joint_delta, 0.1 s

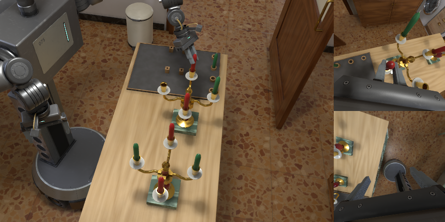R joints 153 53 -125 133 -80 37 -152, 360 -359 1240, 0 0 -100, -72 -70 0, 110. L joints 108 48 -102 104 -60 -11 133, 642 287 1154, 56 -18 -81, -24 -97 5, 19. Torso joints 826. Base. Camera 950 -783 2200, -23 57 -79, 91 41 4

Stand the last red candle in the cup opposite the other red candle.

R500500500499500500499500 L504498492499504503502517 B500500500
